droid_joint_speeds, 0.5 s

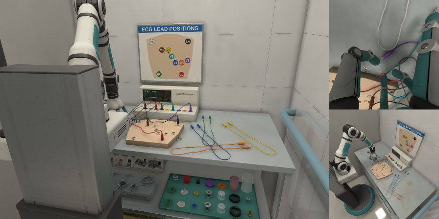R joints -15 35 116 0 30 42, 512 124 53, 0 0 -100, 89 -45 0, 40, tips 0 -29 132, 113 -37 129, 16 22 132, -17 23 133, -113 -37 129. Torso joints 753. Base. Camera -583 -430 570, 91 22 -35, 23 -97 -3

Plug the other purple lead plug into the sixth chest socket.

[0.00, 0.01, -0.01, 0.00, -0.01, 0.00, 0.75, 0.000, 0.000, 0.000, 0.000, 0.000, 0.000, 0.000, 0.000, 0.000, 0.000, 0.000, 0.000, 0.000, 0.000, 0.000, 0.000, 0.000, 0.000, 0.000]
